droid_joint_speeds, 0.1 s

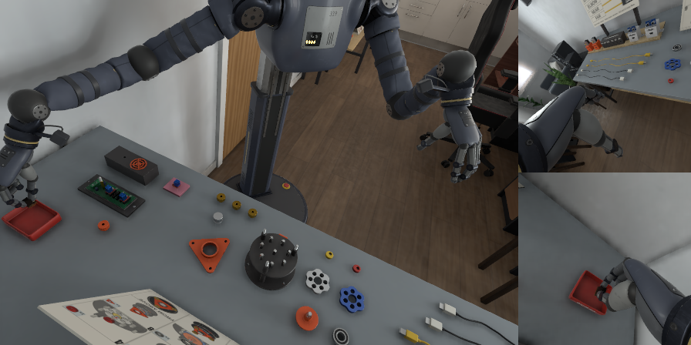R joints -19 56 49 60 51 -57 -2, 290 -826 79, 0 1 -100, 65 -76 0, 0, tips 15 38 123, 16 59 124, 7 45 63, -10 43 56, -22 42 51. L joints 43 8 -24 107 10 -108 27, 579 116 241, 0 0 -100, -100 0 0, 96, tips 15 12 123, 21 -106 124, 4 -106 125, -13 -107 122, -28 -104 102. Torso joints 788. Base. Camera 875 -556 675, -62 35 -70, 38 92 13

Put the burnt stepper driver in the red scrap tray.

[0.17, 0.00, -0.16, -0.25, 0.03, 0.15, -0.14, 1.00, 0.000, 0.000, 0.000, 0.000, 0.000, 0.000, 0.000, 0.000, 0.000, 0.000, 0.000, 0.000, 0.000, 0.000, 0.000, 0.00, 0.00, 0.00, -0.01, 0.00, 0.00, 0.00, 0.00, 0.000, 0.000, 0.000, 0.000, 0.000, 0.000, 0.000, 0.000, 0.000, 0.000, 0.000, 0.000, 0.000, 0.000, 0.000, 0.001, 0.000, 0.000, 0.00]
